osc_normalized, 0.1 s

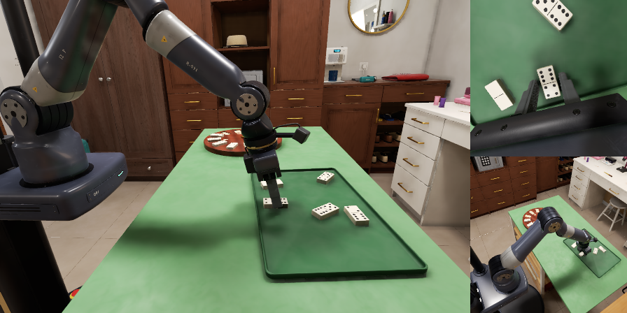R 624 -61 27, 23 1 -97, 3 -100 0, 37. Base. Camera 583 -564 316, -9 93 -35, 100 8 -4

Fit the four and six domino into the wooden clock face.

[0.000, -0.001, -0.005, 0.000, 0.000, 0.000, 0.33, 0.000, 0.000, 0.000]
